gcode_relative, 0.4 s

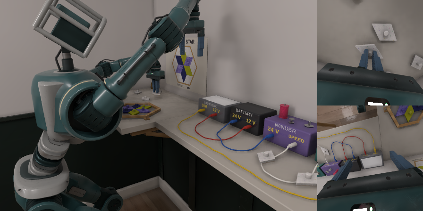R 488 -110 298, 0 0 -100, 0 100 0, 110. L 548 311 51, 0 0 -100, -26 96 0, 13. Base. Camera -94 -894 373, 46 84 -29, 87 -49 -3

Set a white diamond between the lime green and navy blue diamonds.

T2 G91 G1 X-60.5 Y-42.5 Z16.0 A0.0 B0.0 C5.6 S8.9
